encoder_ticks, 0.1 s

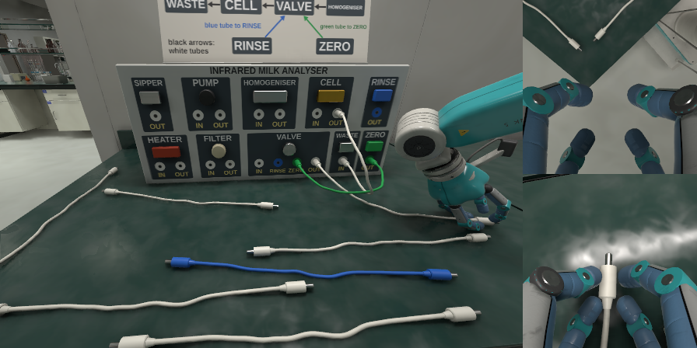R joints 72 51 -97 79 -114 96 107, 469 -447 19, -16 -69 -71, -58 65 -50, 21, tips 0 -18 123, 18 0 123, 0 17 123, -18 0 123. L joints 95 87 -61 125 -61 100 -26, 330 299 337, 0 0 -100, 0 -100 0, 40, tips 0 27 123, 27 0 123, 0 -27 123, -27 0 123. Torso joints 427. Base. Head -5 26. Camera 168 -7 271, 90 -7 -44, -8 -100 0
2864,2624,948,2945,756,3144,3266,21,0,-18,123,18,0,123,0,17,123,-18,0,123,3125,3035,1355,3473,1355,3183,1747,40,0,27,123,27,0,123,0,-27,123,-27,0,123,427,0,0,2048,1997,2342

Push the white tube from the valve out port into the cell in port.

2864,2621,948,2941,756,3143,3265,22,0,-18,123,18,0,123,0,18,124,-18,0,123,3125,3035,1355,3473,1355,3183,1747,41,0,27,123,27,0,123,0,-27,123,-27,0,123,427,0,0,2048,1995,2342
